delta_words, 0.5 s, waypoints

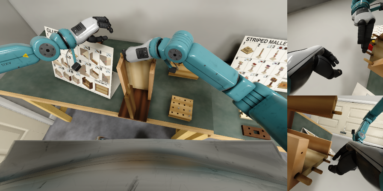R -50 372 401, -30 55 78, -94 0 -35, 11, tips 15 29 124, 16 65 126, 6 44 74. L -148 329 456, 42 65 64, -62 72 -33, 21, tips 15 -29 124, 21 -65 126, 4 -65 126. Base. Head 0 62. Camera 1478, 0 88 47, 100 0 0

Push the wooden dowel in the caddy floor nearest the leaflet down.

R right 2 up 37 near 5 tipaway 0 close 1t500500500i499500500m500500500 L near 1 tipaway 0 close 1t500500500i500500500m500500500 B500500500
